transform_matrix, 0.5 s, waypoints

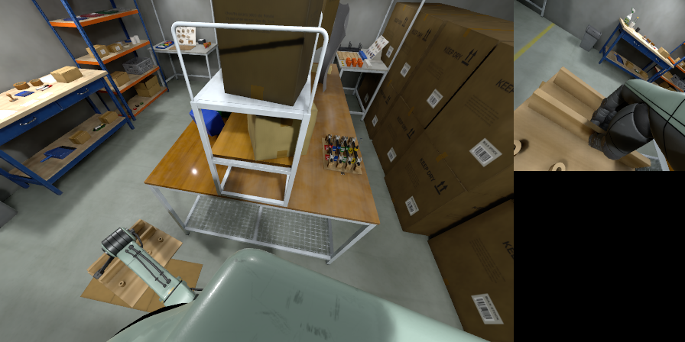R 661 -99 114, 0 0 -100, 99 -15 0, 5, tips 20 43 148, 31 66 150, 10 68 150, -13 52 68. Base. Head -69 49. Camera 59 -72 911, 24 -61 -75, -93 -36 0
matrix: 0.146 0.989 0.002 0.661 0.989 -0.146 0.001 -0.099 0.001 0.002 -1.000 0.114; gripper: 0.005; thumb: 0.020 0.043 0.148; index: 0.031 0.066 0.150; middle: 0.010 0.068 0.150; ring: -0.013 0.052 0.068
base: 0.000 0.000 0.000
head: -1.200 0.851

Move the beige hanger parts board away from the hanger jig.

matrix: 0.146 0.989 0.001 0.660 0.989 -0.146 0.001 -0.099 0.002 0.001 -1.000 0.115; gripper: 0.000; thumb: 0.026 0.077 0.133; index: 0.027 0.049 0.142; middle: 0.007 0.053 0.142
base: 0.145 -0.011 -0.163
